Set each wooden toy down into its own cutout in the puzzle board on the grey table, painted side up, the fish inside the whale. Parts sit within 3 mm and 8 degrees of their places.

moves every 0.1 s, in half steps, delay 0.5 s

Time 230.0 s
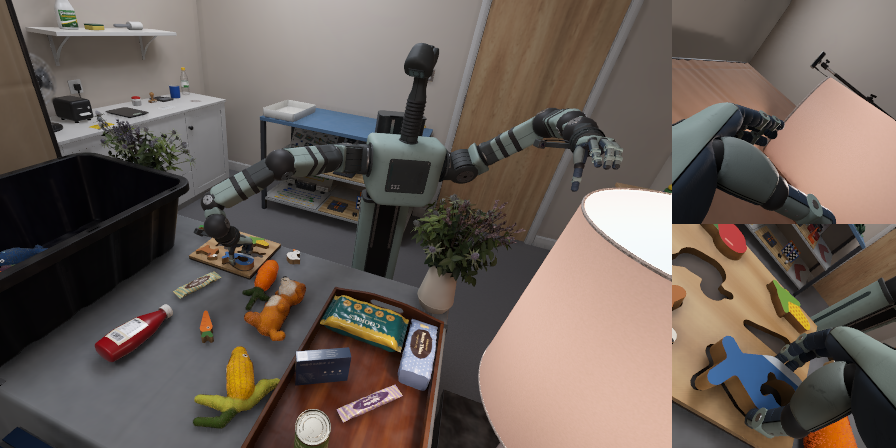C531 R437680484501600500549499587047t513509605i520567605m506570605r492536546e468598494 L630556408473565429522576561080t513510603i518411604m503411605r489410602e673555523

R500508504
R502508504
R503508501
R503510501t502514499i499493500
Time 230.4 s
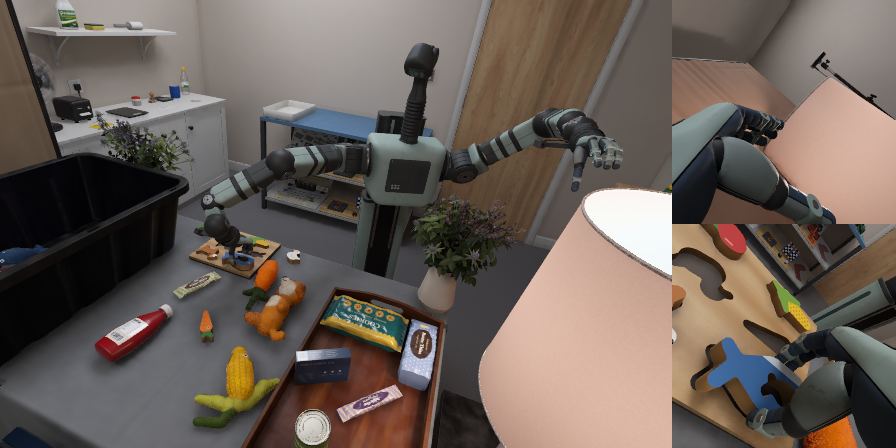C531 R437680484501600500549500587047t512508605i520566605m506570605r492536546e468598494 L630556408473565429522576561080t513510603i518411604m503411605r489410602e673555523

R501496502
R501494502
hold
hold
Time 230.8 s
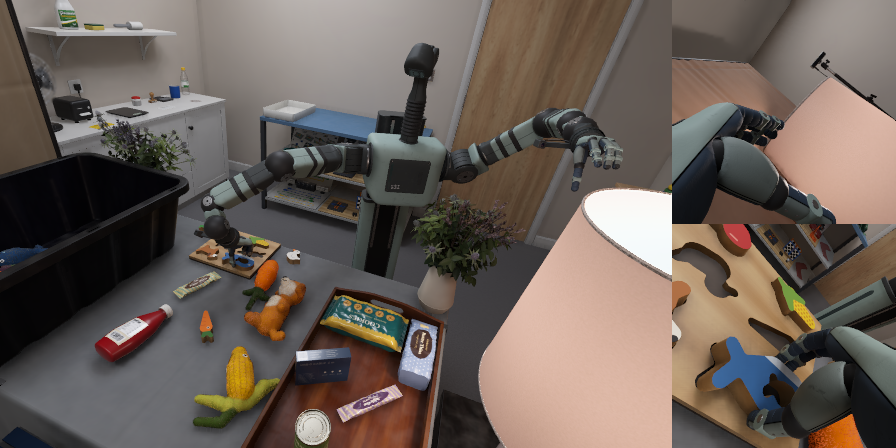C531 R437682484501600499549500587047t511509605i520566605m506570605r492536546e468600494 L630556408473565429522576561080t513510603i518411604m503411605r489410602e673555523

hold
hold
R502490504
R501484502
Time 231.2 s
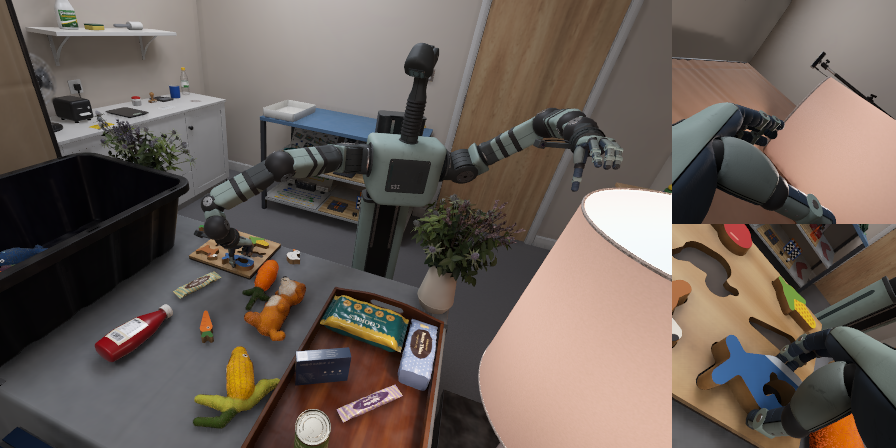C531 R437682484501600499549500587047t512509605i520567606m505570605r492536546e468599494 L630556408473565429522576561080t513510603i518411604m503411605r489410602e673555523

R500490500502500495500
R498496501501500488500
R496498502502502490500
R499496503500500496500
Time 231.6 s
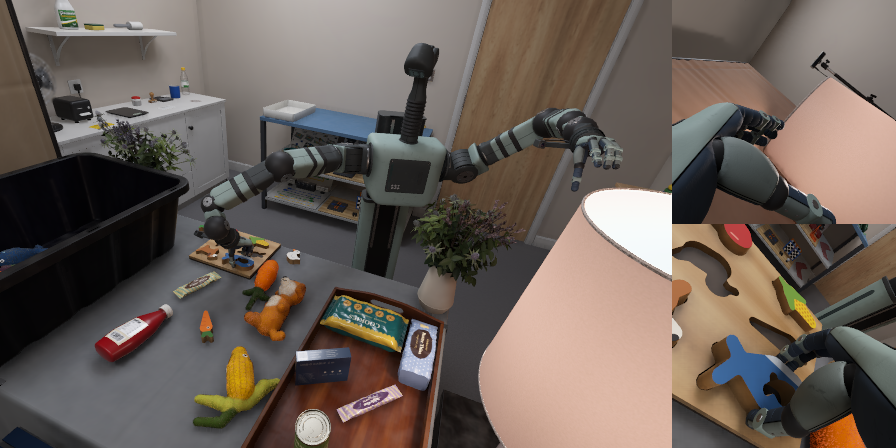C531 R437682484501600499549500587047t512509605i520567606m505570605r492536546e468600494 L630556408473565429522576561080t513510603i518411604m503411605r489410602e673555523

hold
hold
hold
hold
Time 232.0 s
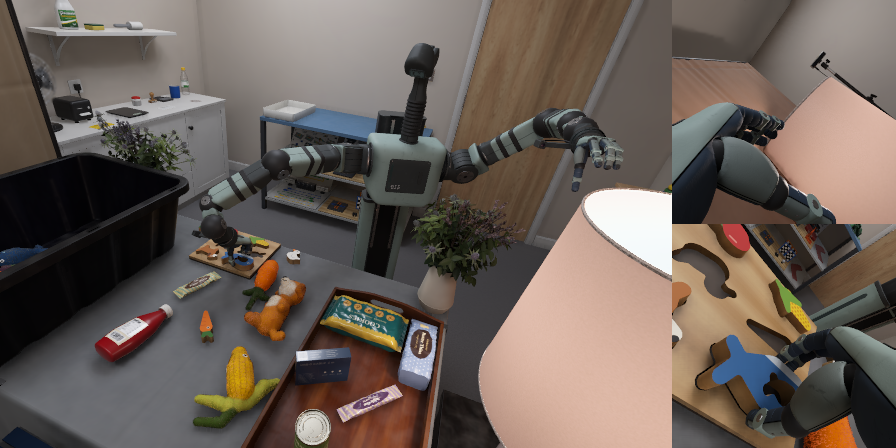C531 R436680484506600500549497587047t512509605i520567606m505570605r492536546e465599497 L630556408473565429522576561080t513510603i518411604m503411605r489410602e673555523

R501500502
R504502503
R504504503500502500500t502514498
R504506503
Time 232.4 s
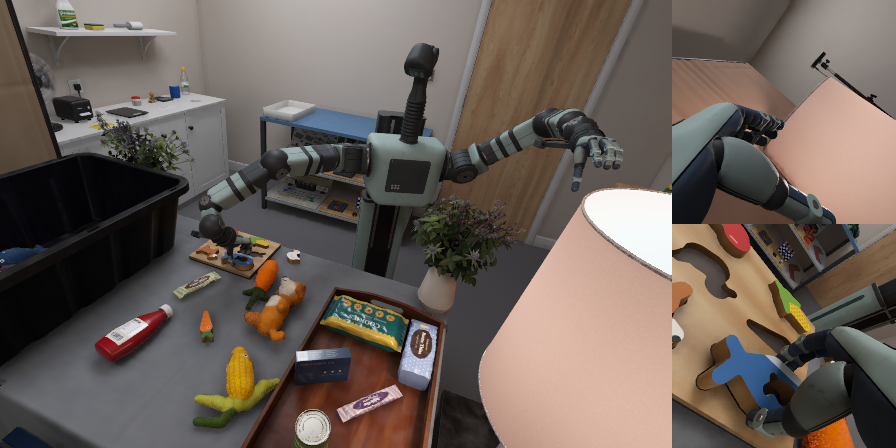C531 R436680484507600500549497587047t512509605i520567606m505570605r492536546e464600498 L630556408473565429522576561080t513510603i518411604m503411605r489410602e673555523

R504508503
R501498502
R501494502
hold
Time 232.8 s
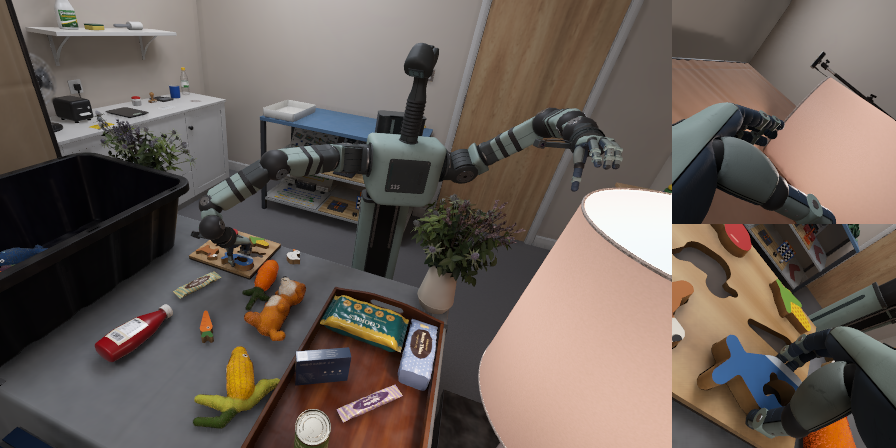C531 R437681484507600500549496587047t512509605i520567606m505570605r492536546e464600498 L630556408473565429522576561080t513510603i518411604m503411605r489410602e673555523

R504498503
hold
hold
hold
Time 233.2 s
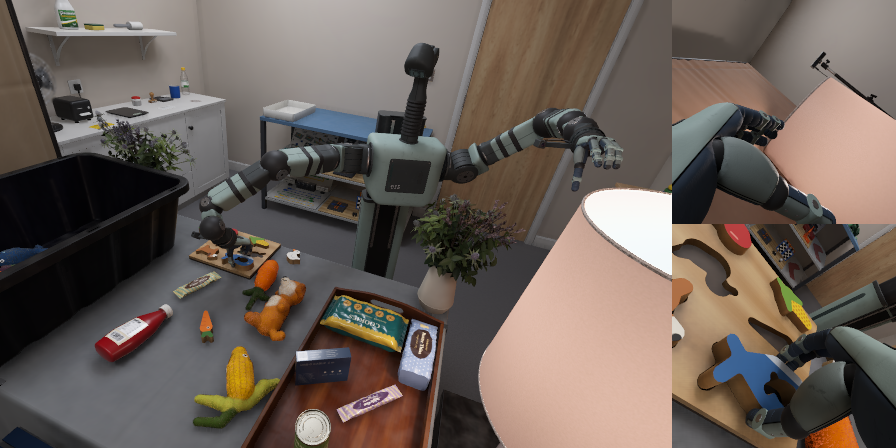C531 R437681484507600500550496586047t513509604i520567606m505570605r492536546e464601498 L630556408473565429522576561080t513510603i518411604m503411605r489410602e673555523

R503496501503498501500
R503496501504494500500
R503496501504494500500
hold
R502500504
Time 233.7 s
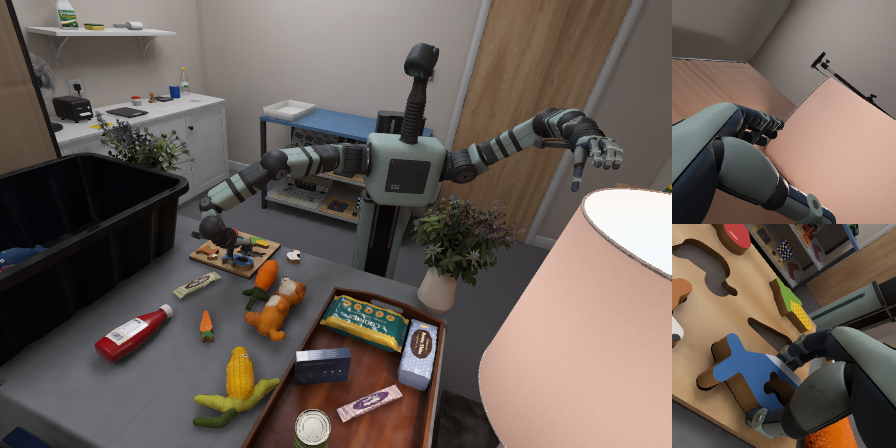C531 R437681484507600500550496586047t513509604i520567606m505570605r492536546e464600498 L630556408473565429522576561080t513510603i518411604m503411605r489410602e673555523

R502504504
R504508503
R504508503
R504508503
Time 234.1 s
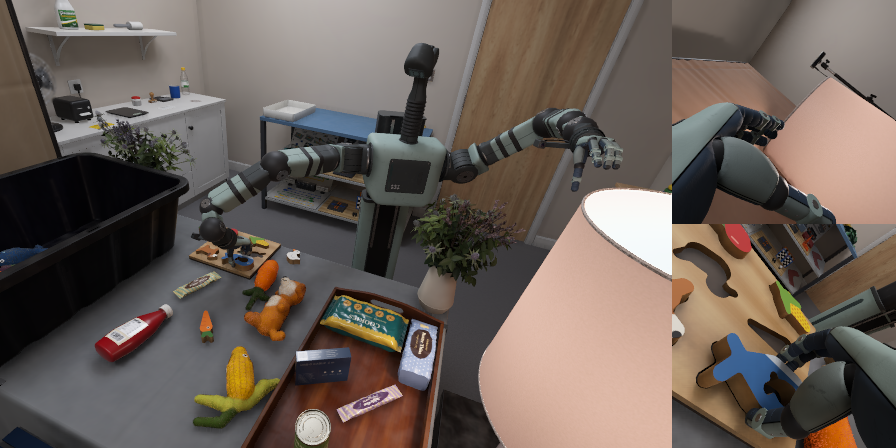C531 R437681484507600503547494588047t514509604i520567606m505570605r492536546e464601498 L630556408473565429522576561080t513510603i518411604m503411605r489410602e673555523

R502498504t500513499
R501496502
hold
hold
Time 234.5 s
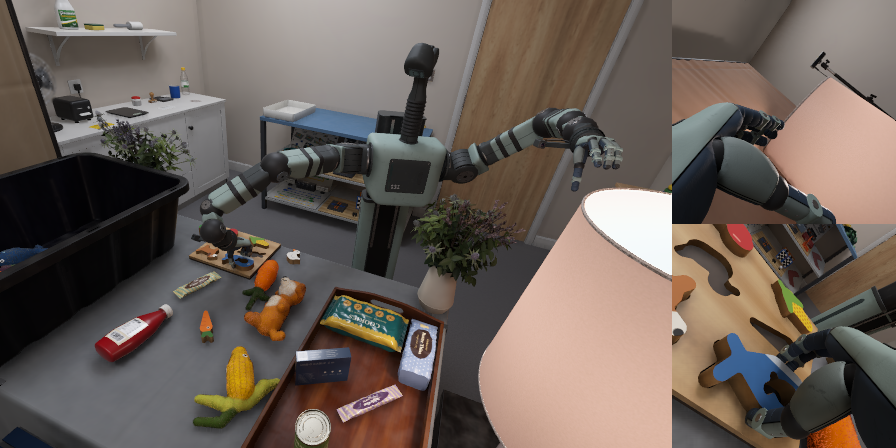C531 R437682484507600503547494588047t514509604i520567606m505570605r492536546e464602498 L630556408473565429522576561080t513510603i518411604m503411605r489410602e673555523

hold
hold
Rt500511499i499494499m500495499
Rt500504500i500498500m500498500
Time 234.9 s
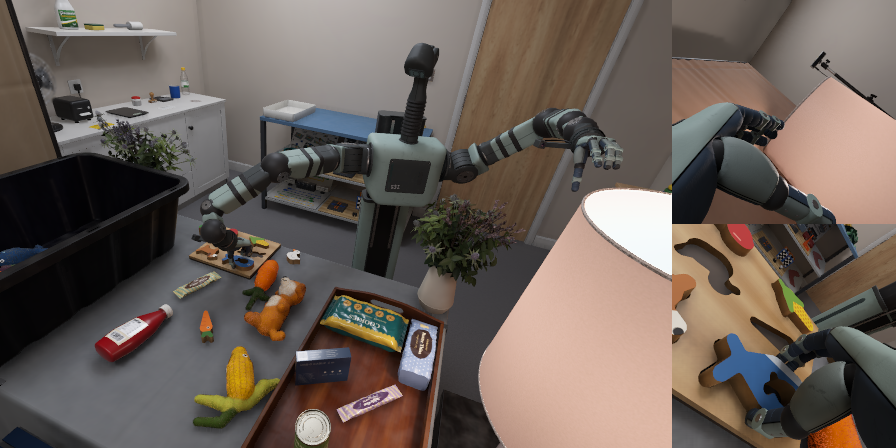C531 R437682484507600503547494588047t513509604i520567606m505570605r492536546e464602497 L630556408473565429522576561080t513510603i518411604m503411605r489410602e673555523

Rt500499500i500501500m500501500
hold
Rt500499500i500501500m500501500
Ri500501500m500501500
Rt500497500i500503500m500503500
Rt500496500i500506500m500504500r500499502
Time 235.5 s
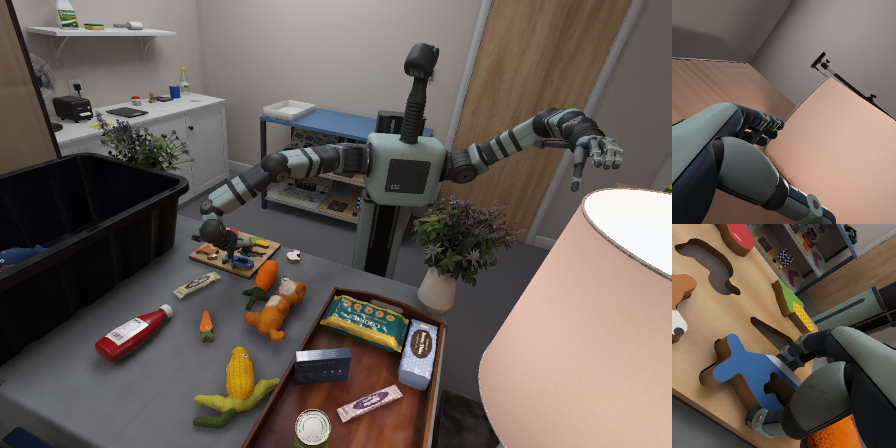C531 R437682484507600503547494588048t513508604i520567606m505570605r492536546e464602498 L630556408473565429522576561080t513510603i518411604m503411605r489410602e673555523

Rt500498500m500503500r500498505
Rm500501500r500498506
Rr500498505
Rr500499504
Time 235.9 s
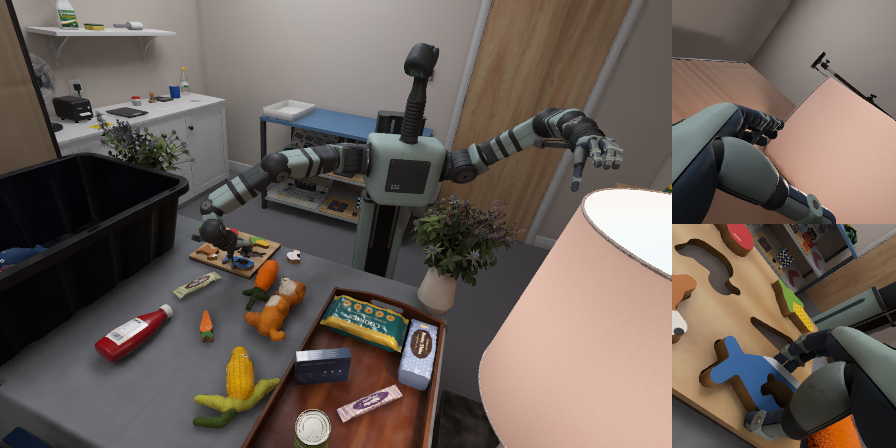C531 R437682484507600503547494588051t513506604i520568606m506571605r492536546e464602498 L630556408473565429522576561080t513510603i518411604m503411605r489410602e673555523

hold
hold
Rt499499500i500501499m500501500r500500501
hold
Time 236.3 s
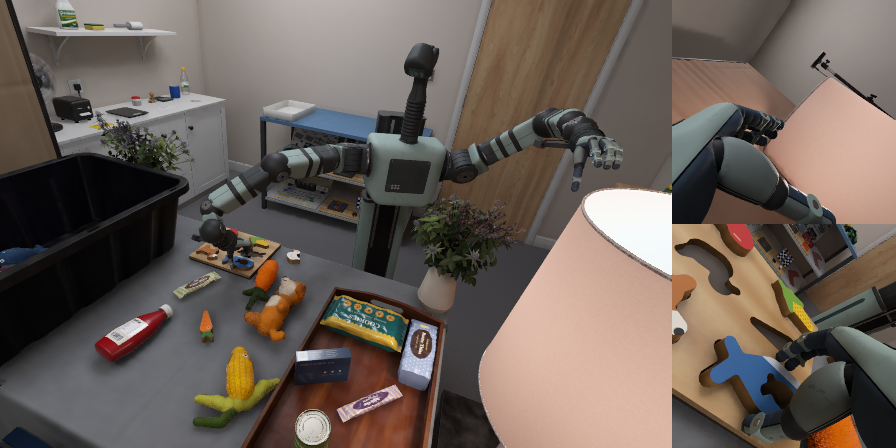C531 R437682484507600503547494588058t513504604i520574606m506575605r492534551e464602498 L630556408473565429522576561080t513510603i518411604m503411605r489410602e673555523

R501486502i500501500
R501464502
R507438505500506500500t500503500i500498500m500499500
R522416511498514501500t500508500i500495500m500497500r500501499
R546420519499530503500t500502500i500499500m500499500r500501500e521410505
